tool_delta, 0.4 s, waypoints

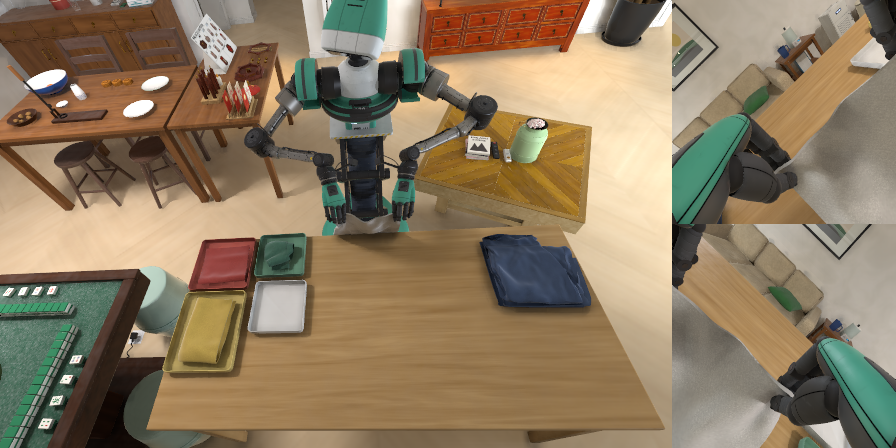R -65 919 734, 6 96 -26, 23 -27 -93, 0, tips 15 37 125, 20 51 126, 4 48 126, -12 47 122, -28 49 110. L 130 921 733, -6 96 -27, 24 27 93, 0, tips 14 -37 125, 18 -53 126, 4 -50 126, -12 -47 122, -28 -49 109. Base. Camera 1108, -7 79 61, 100 9 0

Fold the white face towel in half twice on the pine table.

R488541532488499501500t503525490i500488496m500493496r500501500l500501500 L487459533512500499500t504476490i501516494m500506497r500500500l501500500 B500501500
